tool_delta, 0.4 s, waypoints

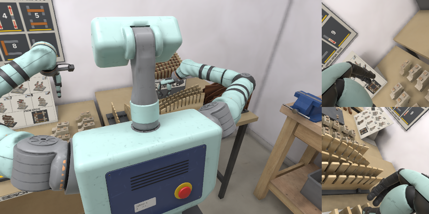R 37 518 974, -8 100 -3, -92 -6 38, 12, tips 13 27 104, 18 51 105, 3 52 105. L -406 395 754, 0 100 0, 40 0 -92, 81, tips 13 10 103, 18 -89 104, 3 -89 105. Base. Camera 658, 2 52 85, 100 -4 0

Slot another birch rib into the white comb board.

R547565517504498446499t500500500i500500500m500500500 L500500500500500500500
